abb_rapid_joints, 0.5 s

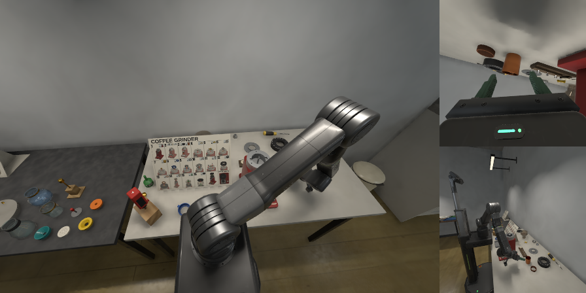R joints 68 67 77 79 53 25, 421 -449 84, 82 8 -57, -29 92 -28, 72. Torso joints 535. Base. Camera -89 -10 816, 69 -6 -72, -8 -100 0
MoveAbsJ [67.6,66.9,76.7,79.3,53.2,25.2], vmax, fine, tool0;
g_MoveTo 72.3;
Set_torso [534.5];
Set_base [0.0,0.0,0.0];

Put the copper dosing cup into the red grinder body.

MoveAbsJ [67.1,69.1,77.2,87.5,53.0,34.0], vmax, fine, tool0;
Set_base [-0.1,-0.1,0.0];
